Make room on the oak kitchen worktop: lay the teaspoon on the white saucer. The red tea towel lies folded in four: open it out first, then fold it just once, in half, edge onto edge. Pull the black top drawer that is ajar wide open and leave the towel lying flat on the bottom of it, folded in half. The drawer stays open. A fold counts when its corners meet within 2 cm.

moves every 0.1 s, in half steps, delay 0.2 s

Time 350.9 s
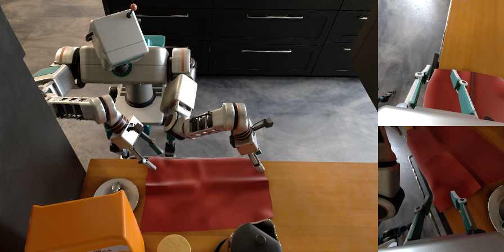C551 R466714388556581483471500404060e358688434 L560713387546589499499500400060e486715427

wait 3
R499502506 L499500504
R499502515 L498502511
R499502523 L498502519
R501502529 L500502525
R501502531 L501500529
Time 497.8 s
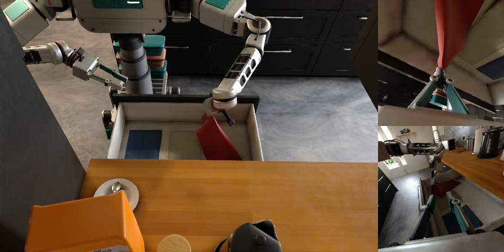C551 R428688461590536476473502404036e288679497 L523729458490586549406508466002e566655500

L551530525495516495500
L551532523495516495500
L551536523493516496500
L550538521493516496500
L550538521493516496500
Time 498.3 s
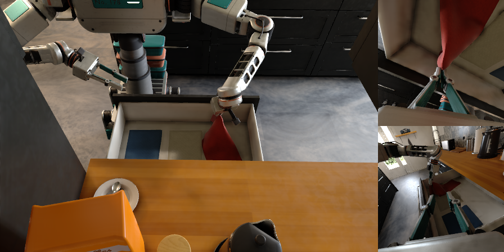C551 R428688461590536476473502404036e288679496 L532734462496588547404510474002e570656505

L550538519493516496500
L547540517493514496500
L545540518493514498500
L545542516493514498500
L543540514493514498500
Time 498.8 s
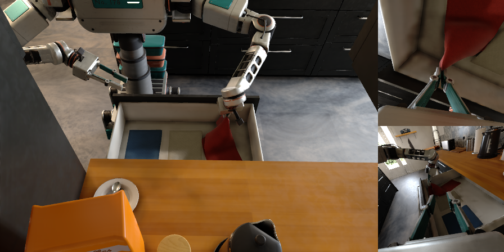C551 R428688461590536476473502404036e288679496 L542742466504590543402512485002e573659513

L542542512493512496500
L542542512493512496500
L542542511493512496500
L542542511493514498500
L542542511493514498500
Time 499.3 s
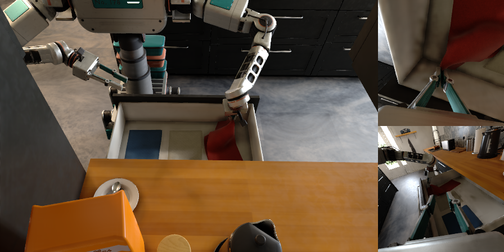C551 R428688461590536476473502404036e288679496 L550749469509592539401513492002e575661517

L540542511493514498500
L535538510493512498500
L524526506
hold
L506506501
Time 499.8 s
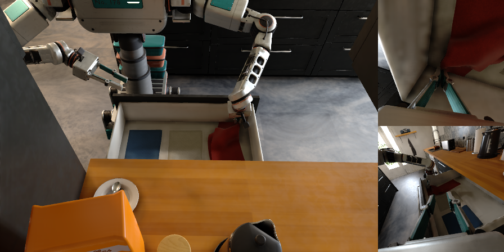C551 R428688461590536476473502404036e288679496 L558758471514593533401514500002e577663521

hold
hold
hold
L498506500498500500500
L494514499
L491520498496502499500
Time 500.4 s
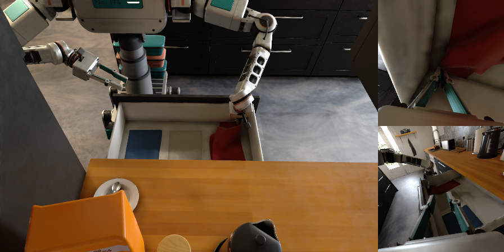C551 R428688461590536476473502404036e288679496 L559759471514594532401515501002e577663522

L489522497496502499519
hold
L496508499498500500500
hold
L500502500
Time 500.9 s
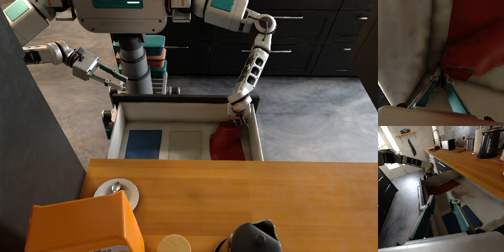C551 R428688461590536476473502404036e288679496 L558762471515594530401515502010e576664521

hold
L500496498
L496478493
L492456485
L490438478
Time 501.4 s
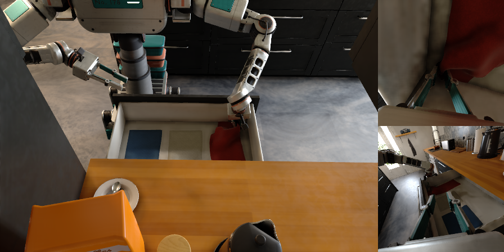C551 R428688461590536476473502404036e288679496 L558762470514594530401515501021e577664521

L489430470500498500504
L485434456494482499500
L483442440485462499510
L479450423477442497500e496480483
L478456409470430497515
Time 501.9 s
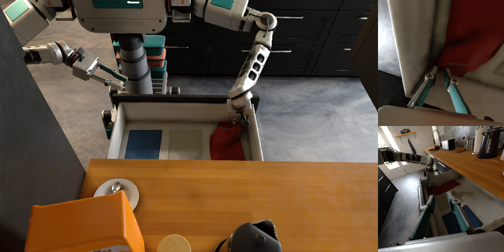C551 R428688461590536476473502404036e288679496 L556751465513595529401515497021e577661520

L476462399466422496500
L477466397464420496511
L477474395461418499500
L479482396459420502494
L481494398456420505500
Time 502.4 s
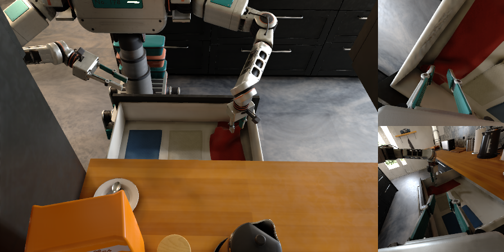C551 R428688461590536476473502404036e288679497 L551743447505599513414511450038e575659516

L482502401454424507489
L485512403451424510500
L487518404449426510494
L487522404449426510500
L488524406451428510497
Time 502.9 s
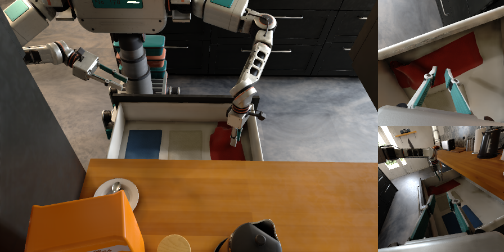C551 R428688461590536476473502404036e288679497 L547743428501599486452488413021e574660515

L488520416455436509500e491516488
L490518432463448507500e491514488
L494510456474466504500e494508491
Le497506497
hold
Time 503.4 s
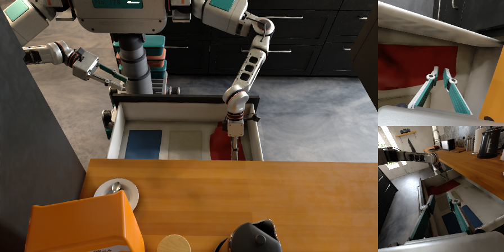C551 R428688461590536476473502404036e288679496 L545747411508591459496459409016e572664512

L500502498
hold
hold
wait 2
L503512487485498499500
L507524471471498501500
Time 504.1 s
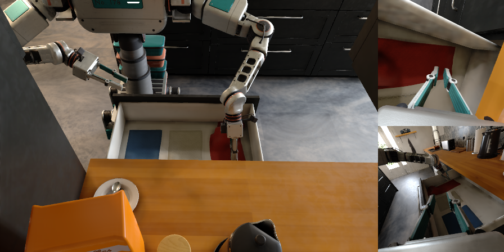C551 R428688461590536476473502404036e288679496 L545747410509590457499457410016e572664512

L512538454455498501500
L513544443444500499500
L511544442442502500500
L504542448445502501500
L500540459457502500500
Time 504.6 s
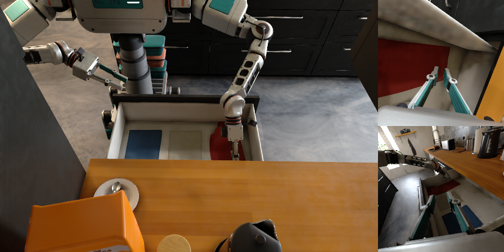C551 R428688461590536476473502404036e288679496 L547752404510580441500441419016e572668514

L498538467467502502500
L499534471477502499500
L498532476484502500500
L500530484
L500526490
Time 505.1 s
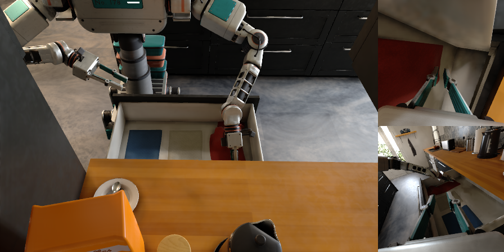C551 R428688461590536476473502404036e288679496 L547759396509562422499421438016e569679516

L498518482
L495510472498502500500
L494504460
L495500456500504500500
L493500454500504500500
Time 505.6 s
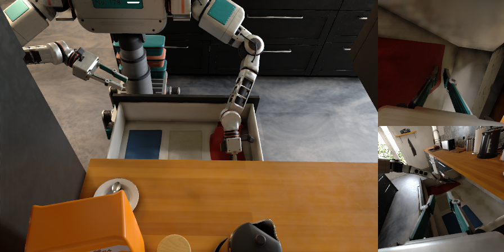C551 R428688461590536476473502404036e288679496 L547764392508558419499419442016e566685515

L493500454500504500500
L491502455500504500500
L493500454500504500500
L493500454500504500500
L495500454500504500500
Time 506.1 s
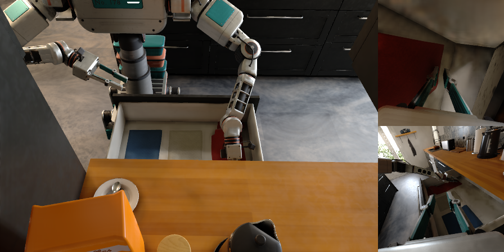C551 R428688461590536475473502404036e288679496 L545764383506558419498419442016e561685507

L493500454500504500500
L496500458500504500500
L496500468
hold
hold
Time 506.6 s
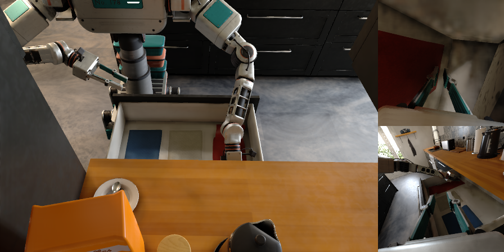C551 R428688461590536475473502404036e288679496 L544764375503558418496419442016e556685500

hold
hold
L500486510
L499470523502498500505
L498460544510496500500
L494458561520496499514
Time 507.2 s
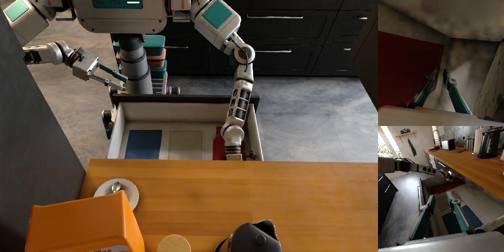C551 R428688461590536476473502404036e288679496 L544763373503558418496419442016e556684500

L494462584535494500500
L492466603546494501509
L489470618556494501500
L486478623560496502520
L482490613564498501500e514436497
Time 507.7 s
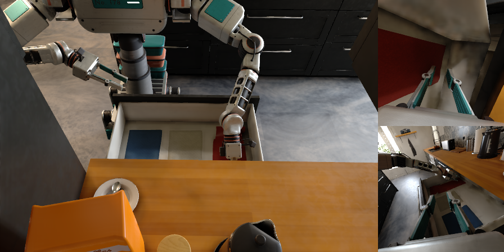C551 R428688461590536476473502404036e288679496 L543755387507570429498429429039e566670504

L482502597566500502527e497450480
L481512583566502502500
L481520575569502504526
L480524571566502502500
L481524566564502503511
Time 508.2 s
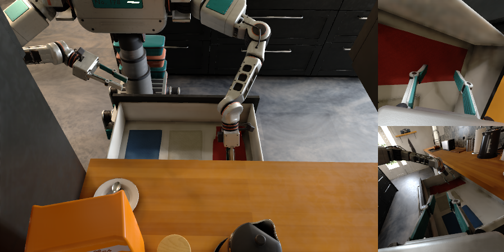C551 R428688461590536476473502404036e288679496 L541754405507591459499459409080e567662503

L482526554552502502500
L486530536537500501500
L493536520521500501500
L497542511
L499540504
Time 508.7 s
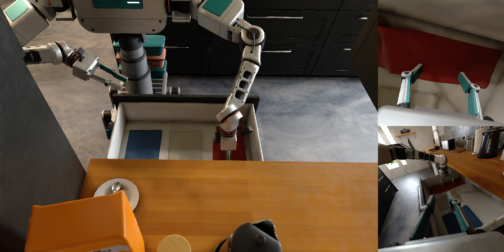C551 R428688461590536475473502404036e288679496 L538760417506600497498497400104e558662493

L499538502
L500532500
L500526500
L500518500
L500512502
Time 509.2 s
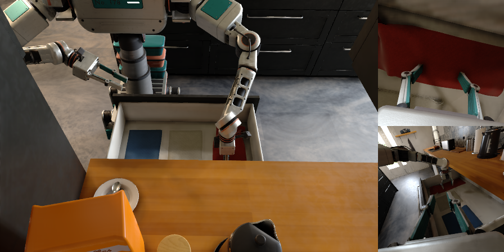C551 R428688461590536476473502404036e288679496 L538766418506600500499500400104e556666491

hold
hold
hold
hold
L501510498500500500490
L501508494500500500490
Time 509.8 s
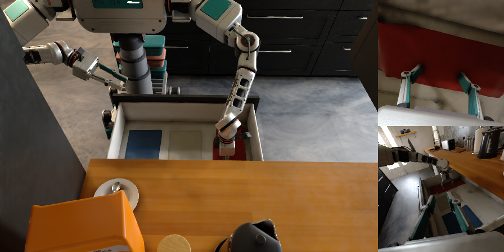C551 R428688461590536476473502404036e288679496 L538767418506600500499500400105e556666491

L499506488500500500490
L499508488502500500490
L501506485500500500490
L501508487500500498490
L501508485500500498490
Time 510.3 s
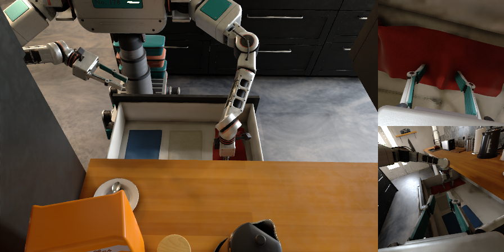C551 R428688461590536475473501404036e288679496 L538766416505600500499500400087e555666490

L500506484500500498490
L500508484500500500490
L500508484500500500490
L501508485500500500490
L501508485500500500490
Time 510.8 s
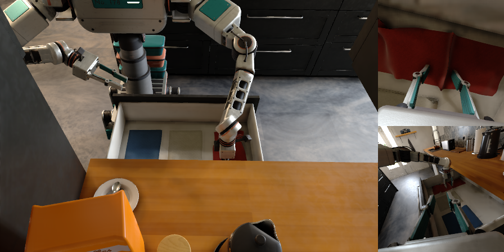C551 R428688461590536475473501404036e288679496 L538766413506600500499500400066e553667488

L501510485500500500490
L501510485500500500490
L501510485500500498490
L501510485500500498490
L500512490500500498490
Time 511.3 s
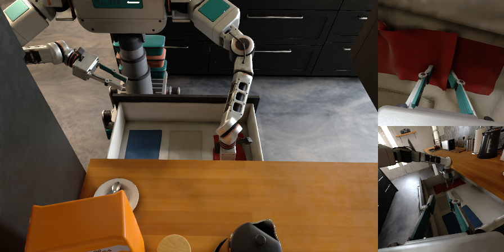C551 R428688462590536475473501404036e288679496 L537766410505600500499500400044e550667486

hold
hold
hold
L500496502500500500505
L501480504500500500507e511480503
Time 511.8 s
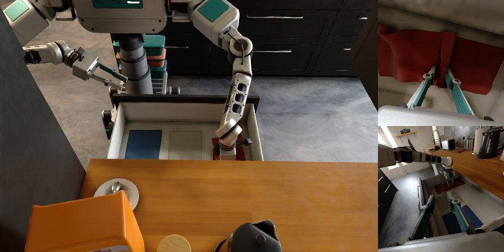C551 R428688462590536476473501404036e288679496 L537766409506600500499500400029e549668485

L499458506
L498436507500500500503
L491424514
L486426526500500502500
L480448544501500506500
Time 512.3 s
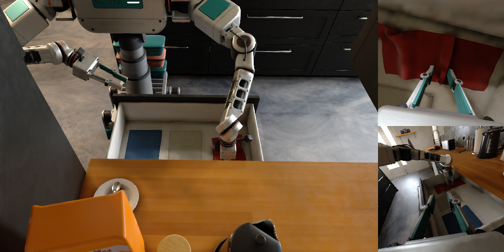C551 R428688461590536476473502404036e288679496 L537759410506600499499499400040e551664486

L474472564502500508500
L472490573502500510500
L474502570502500510500
L482504552
hold
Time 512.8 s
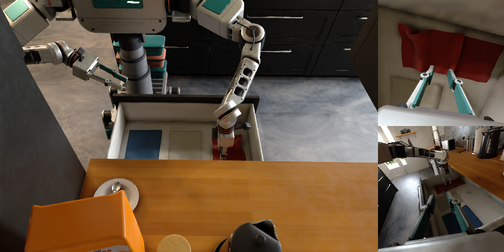C551 R428688461590536476473502404036e288679497 L533751419503600499499499400040e560658493

hold
hold
L499500502
hold
hold
L499524502
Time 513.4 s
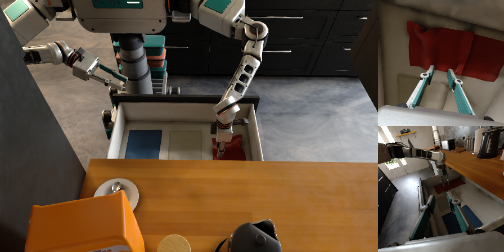C551 R428688461590536476473502404036e288679496 L531752424500600500499500400040e563658497

L497548505
L496564507e490520494
L495562505
L497552505
L499542502
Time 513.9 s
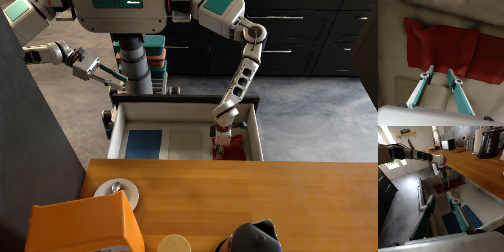C551 R428688461590536476473502404036e288679496 L531760425500600501499501400040e562661496

L498536500
L500532500
L500522500
hold
L500514502500500500490
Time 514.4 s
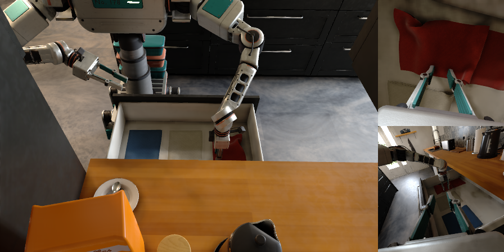C551 R428688461590536476473501404036e288679496 L531766425500600500499500400040e560664495

L500514502500500500490
L500514502500500500490
hold
L500512502500500500492
L500514502
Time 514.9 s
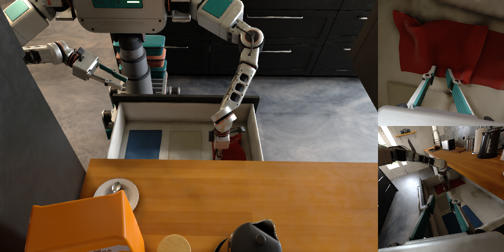C551 R428688461590536476473502404036e288679497 L530766425500600500499500400031e560664495

hold
hold
L501514504500500502490
L501514504500500502490
hold
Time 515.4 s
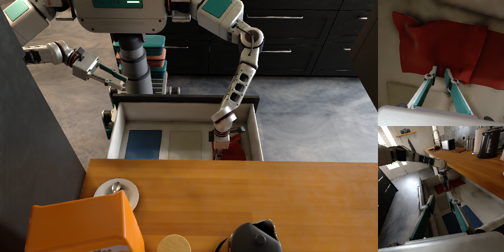C551 R428688461590536476473501404036e288679497 L530766425500600500499500400020e560664495

hold
L501514504502500500494
hold
L501514504502500500493
L501514504
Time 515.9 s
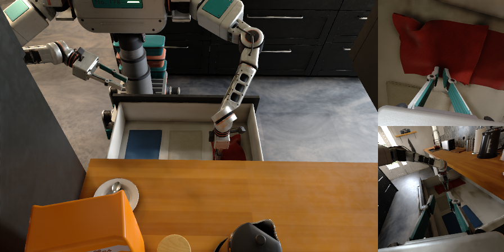C551 R428688461590536476473502404036e288679497 L530766425500600500499500400008e560664495

hold
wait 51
L504496507
L506480509
L509464510500500500495
L510450508
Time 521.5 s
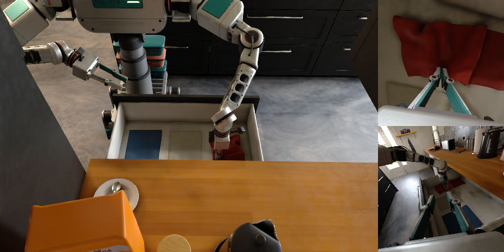C551 R428688461590536476473502404036e288679497 L530766425500600500499500400003e560664495

L508446508
L508450506
L508466506
hold
L502492501
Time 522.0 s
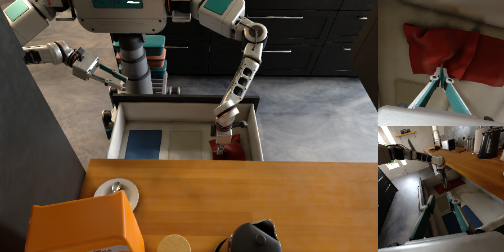C551 R428688461590536476473502404036e288679497 L532757427500600499499499400002e564660499

L500498500
hold
hold
hold
L506484501
L515466503
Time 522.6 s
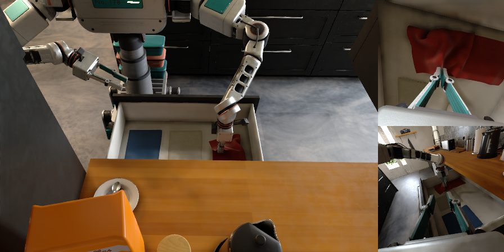C551 R428688461590536476473502404036e288679497 L533755427500600500499500400002e565659499

L521450503
L526444504502502500500
L530446503
L533446502
L537450501
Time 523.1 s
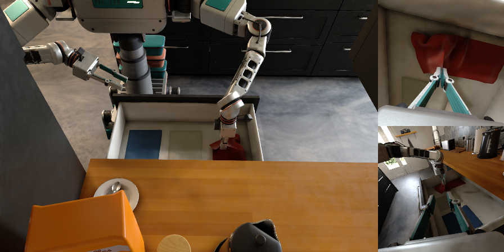C551 R428688461590536476473502404036e288679497 L536748428500600500499500400002e567657501

L541452500
L543458500
L541462500
L531474501
hold
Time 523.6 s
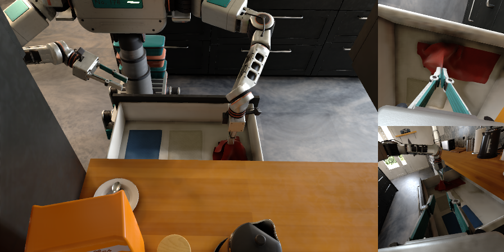C551 R428688461590536476473502404036e288679497 L544738428500600500498500400002e570653505

hold
hold
hold
hold
hold
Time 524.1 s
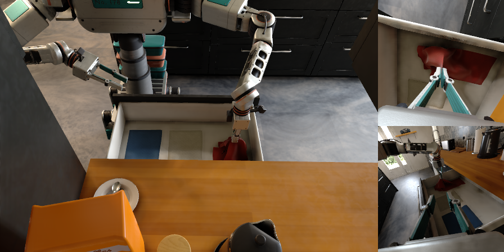C551 R428688461590536476473502404036e288679497 L546736428500600501498501400002e570652506

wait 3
L487506505e500494498
L472514511
L459520516
L455524519
L455522519
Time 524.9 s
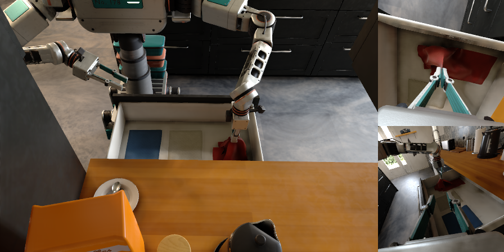C551 R428688461590536476473502404036e288679496 L545737428500600500498500400002e570651506

L459522518
L470516513
L482510509500500502500
hold
L498500500
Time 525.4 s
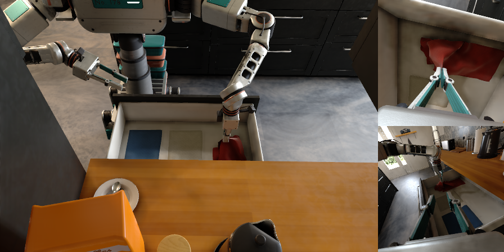C551 R428688461590536476473502404036e288679496 L537741432500600500498500400002e570653505

hold
hold
L506506484500494500500
L513514470500486500500
L518520456500482500500
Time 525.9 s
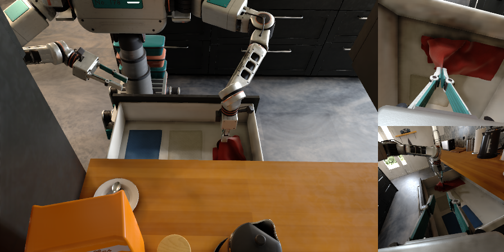C551 R428688461590536476473502404036e288679496 L536742432500600501499501400002e570653505

L521524452500478498500
L522526454498478499500
L522530456498478499500
L523534457498480499500
L521538458500480500500
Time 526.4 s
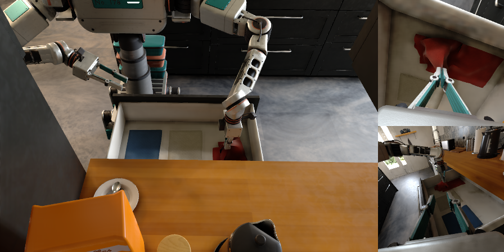C551 R428688461590536475473502404036e288679496 L539746424500600501511501401002e566655500

L520540462500480498500
L516542465500480498500
L515542470498482499500
L512544474498484500500
L509542479498486500500
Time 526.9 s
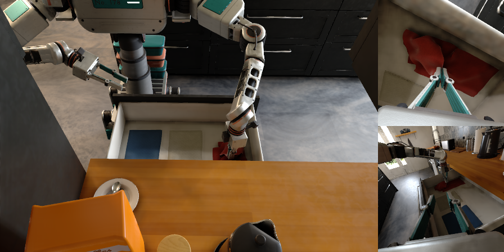C551 R428688461590536475473502404036e288679496 L543754416500600501525501403002e559660493

L508542484500488500500
L505530488
L503518495500494498500
hold
L500502500
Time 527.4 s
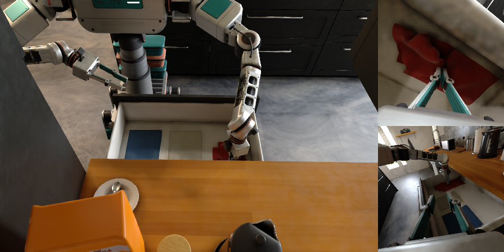C551 R428688461590536476473502404036e288679496 L545761413500600501532501405002e556664490

hold
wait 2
L500498500500500500520
L500496500
hold
L500492500
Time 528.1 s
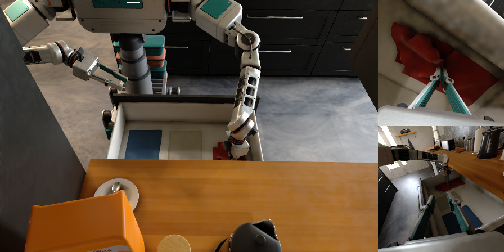C551 R428688461590536476473502404036e288679496 L545761413500600501533501406004e556664490

L499470502e509478504
L498446507500502500500e519464512
L494432518500514502500
L491432531503530505500
L488450542506552507500
